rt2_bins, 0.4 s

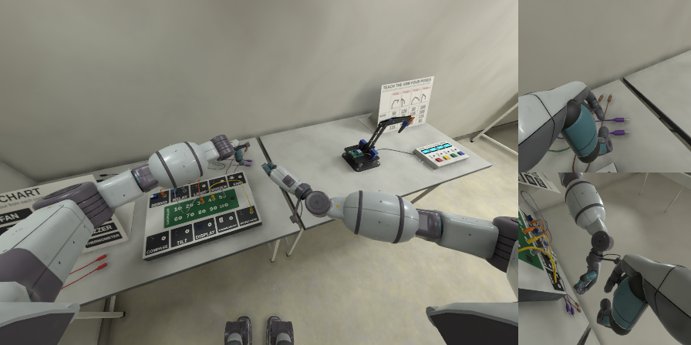R 616 -52 151, 77 28 -58, 29 66 70, 5, tips 24 40 133, 27 77 136, 9 54 93. L 776 93 64, 8 -29 -95, -97 -24 0, 6, tips 24 -39 133, 26 -77 135, 9 -54 92. Base. Head 0 51. Camera 134 0 740, 63 0 -78, 0 -100 0

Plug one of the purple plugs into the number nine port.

0 128 128 128 128 128 128 244 128 128 128 128 128 128 128 128 128 135 114 87 126 128 130 224 128 133 128 127 123 128 128 128 128 128 128 128 128 128
